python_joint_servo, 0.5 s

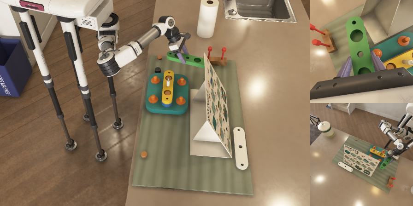R joints 68 103 -67 129 -93 86 -115, 688 -5 163, 50 -1 -86, -1 -100 0, 54. Torso joints 633. Base. Camera 929 -1231 1226, -21 62 -76, 95 33 1
arm.servo_j([1.193, 1.794, -1.173, 2.252, -1.620, 1.501, -2.016])
arm.gripper.move(0.054)
torso.move(0.633)
base.move(0.000, 0.000, 0.000)

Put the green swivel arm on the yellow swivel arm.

arm.servo_j([1.225, 1.872, -1.190, 2.264, -1.627, 1.597, -1.701])
arm.gripper.move(0.044)
